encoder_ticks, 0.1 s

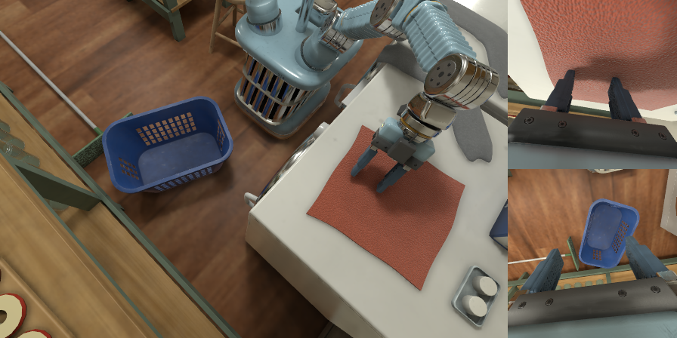R joints -55 15 -43 60 -10 113 9, 424 -202 951, 0 0 -100, 0 100 0, 94. L joints 25 23 -4 41 -1 75 -27, 572 570 872, 54 7 -84, -13 99 0, 52. Torso joints 246. Camera 876 478 1371, -28 -19 -94, -67 74 5
1425,2221,1559,2727,1933,3335,2148,94,2334,2310,1999,2517,2032,2905,1737,52,246

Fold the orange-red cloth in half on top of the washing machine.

1425,2221,1559,2727,1933,3335,2148,94,2323,2243,2001,2636,2026,2858,1735,52,246
